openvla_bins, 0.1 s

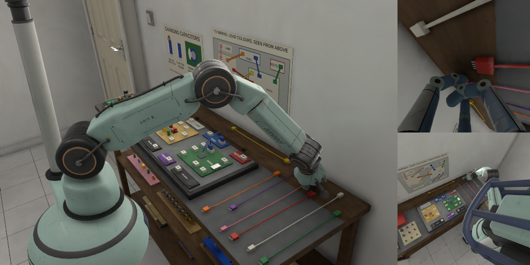R 392 175 1157, 35 46 82, -93 6 37, 13, tips 0 -1 140, -17 -10 104, -17 14 148. Base. Camera 758, -8 -87 -49

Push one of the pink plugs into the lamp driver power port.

128 128 128 128 128 128 6 128 129 128 128 128 128 128 128 128 128 128 128
